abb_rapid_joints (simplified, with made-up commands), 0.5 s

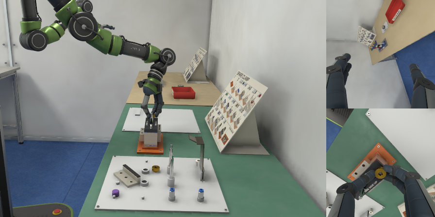R joints -4 33 44 -20 -111 -31, 583 -220 911, 1 0 -100, 82 57 0, 15, tips 0 -19 144, 12 14 145, -12 14 146. L joints 35 -4 130 0 -106 0, 469 490 1169, 71 50 -50, -41 -28 -87, 126, tips 0 75 145, 12 -74 147, -12 -74 147. Torso joints 806. Base. Camera 297 -1366 1282, 27 92 -28, 96 -27 4
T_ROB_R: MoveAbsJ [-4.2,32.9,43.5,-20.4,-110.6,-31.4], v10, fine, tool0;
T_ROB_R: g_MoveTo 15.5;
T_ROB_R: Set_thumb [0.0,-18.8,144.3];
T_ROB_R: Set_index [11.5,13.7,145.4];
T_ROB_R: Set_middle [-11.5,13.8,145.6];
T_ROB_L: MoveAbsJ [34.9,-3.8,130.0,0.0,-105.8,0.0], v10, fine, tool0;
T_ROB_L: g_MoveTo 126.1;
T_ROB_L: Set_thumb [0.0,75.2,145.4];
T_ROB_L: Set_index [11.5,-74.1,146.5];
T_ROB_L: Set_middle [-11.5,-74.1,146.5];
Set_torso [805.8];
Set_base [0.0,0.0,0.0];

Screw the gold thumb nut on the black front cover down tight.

T_ROB_R: MoveAbsJ [-2.2,35.5,39.0,-10.3,-113.1,-15.0], v100, fine, tool0;
T_ROB_R: g_MoveTo 0.4;
T_ROB_R: Set_thumb [0.0,0.2,136.8];
T_ROB_R: Set_index [11.5,1.5,140.2];
T_ROB_R: Set_middle [-11.5,-0.5,139.4];
T_ROB_L: MoveAbsJ [34.9,-3.9,130.0,0.0,-105.8,0.0], v10, fine, tool0;
Set_base [0.1,-0.1,0.0];
